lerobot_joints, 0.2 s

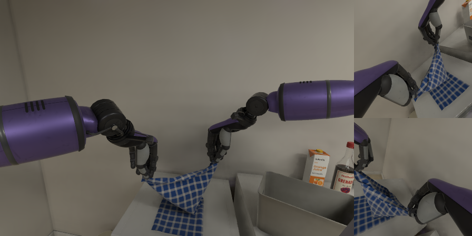R joints 17 118 -11 116 105 -44 30, 643 -637 266, 1 14 -99, 100 -8 0, 0, tips 27 77 214, 36 99 219, 7 97 218, -22 95 213, -49 99 191. L joints 108 -1 -88 82 -102 59 -141, 718 -293 256, 5 -6 -100, -63 77 -8, 0, tips 27 -80 213, 37 -94 218, 8 -95 217, -22 -93 213, -49 -97 191. Torso joints 404. Head -34 12. Camera 137 -53 643, 81 -55 -22, -56 -83 1
{"right_j1.pos": 17.1, "right_j2.pos": 117.6, "right_j3.pos": -11.2, "right_j4.pos": 115.5, "right_j5.pos": 105.4, "right_j6.pos": -44.4, "right_j7.pos": 29.8, "right_grip.pos": 0, "right_thumb_x.pos": 26.5, "right_thumb_y.pos": 77.4, "right_thumb_z.pos": 214.3, "right_index_x.pos": 36.1, "right_index_y.pos": 99.4, "right_index_z.pos": 219.0, "right_middle_x.pos": 7.2, "right_middle_y.pos": 96.7, "right_middle_z.pos": 217.5, "right_ring_x.pos": -22.3, "right_ring_y.pos": 95.0, "right_ring_z.pos": 212.6, "right_little_x.pos": -48.7, "right_little_y.pos": 98.7, "right_little_z.pos": 191.2, "left_j1.pos": 108.2, "left_j2.pos": -0.7, "left_j3.pos": -88.1, "left_j4.pos": 82.2, "left_j5.pos": -101.7, "left_j6.pos": 59.1, "left_j7.pos": -141.2, "left_grip.pos": 0, "left_thumb_x.pos": 27.2, "left_thumb_y.pos": -80.4, "left_thumb_z.pos": 213.0, "left_index_x.pos": 37.3, "left_index_y.pos": -94.5, "left_index_z.pos": 218.1, "left_middle_x.pos": 7.7, "left_middle_y.pos": -94.9, "left_middle_z.pos": 217.3, "left_ring_x.pos": -21.7, "left_ring_y.pos": -93.2, "left_ring_z.pos": 212.8, "left_little_x.pos": -48.5, "left_little_y.pos": -96.8, "left_little_z.pos": 191.1, "t1.pos": 403.7, "pan.pos": -34.0, "tilt.pos": 12.0}

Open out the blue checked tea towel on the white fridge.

{"right_j1.pos": 15.7, "right_j2.pos": 117.8, "right_j3.pos": -8.0, "right_j4.pos": 113.5, "right_j5.pos": 106.4, "right_j6.pos": -45.1, "right_j7.pos": 32.0, "right_grip.pos": 0, "right_thumb_x.pos": 29.6, "right_thumb_y.pos": 97.8, "right_thumb_z.pos": 205.9, "right_index_x.pos": 35.3, "right_index_y.pos": 84.1, "right_index_z.pos": 213.6, "right_middle_x.pos": 7.4, "right_middle_y.pos": 92.2, "right_middle_z.pos": 215.6, "right_ring_x.pos": -22.3, "right_ring_y.pos": 95.0, "right_ring_z.pos": 212.6, "right_little_x.pos": -48.6, "right_little_y.pos": 99.1, "right_little_z.pos": 191.2, "left_j1.pos": 110.3, "left_j2.pos": -0.3, "left_j3.pos": -87.2, "left_j4.pos": 82.4, "left_j5.pos": -100.9, "left_j6.pos": 61.2, "left_j7.pos": -139.0, "left_grip.pos": 0, "left_thumb_x.pos": 29.8, "left_thumb_y.pos": -97.1, "left_thumb_z.pos": 205.7, "left_index_x.pos": 36.0, "left_index_y.pos": -81.7, "left_index_z.pos": 212.9, "left_middle_x.pos": 8.0, "left_middle_y.pos": -90.7, "left_middle_z.pos": 215.4, "left_ring_x.pos": -21.7, "left_ring_y.pos": -93.2, "left_ring_z.pos": 212.8, "left_little_x.pos": -48.5, "left_little_y.pos": -96.7, "left_little_z.pos": 191.1, "t1.pos": 403.5, "pan.pos": -34.0, "tilt.pos": 12.0}
